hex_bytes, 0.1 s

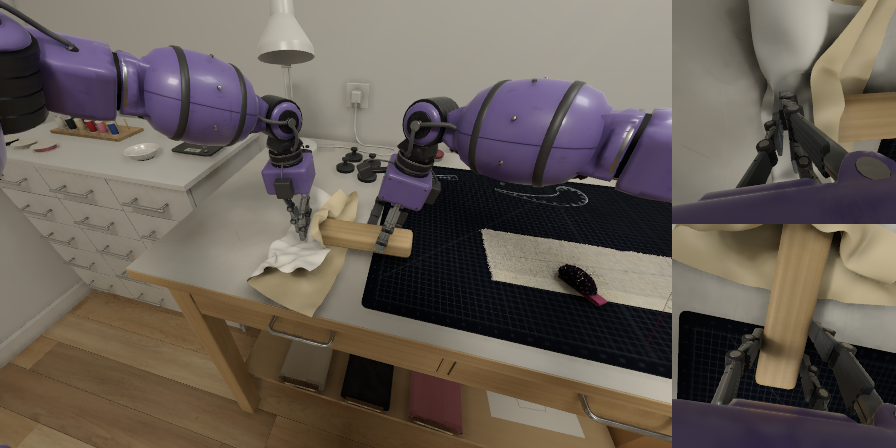R 101 386 446, -20 98 5, 27 0 96, 59. L -82 404 500, 9 100 0, 99 -9 -11, 3. Camera 429, 0 63 78, 100 0 0

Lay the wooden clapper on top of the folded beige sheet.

800800800800800800A498027F683081F800801F26
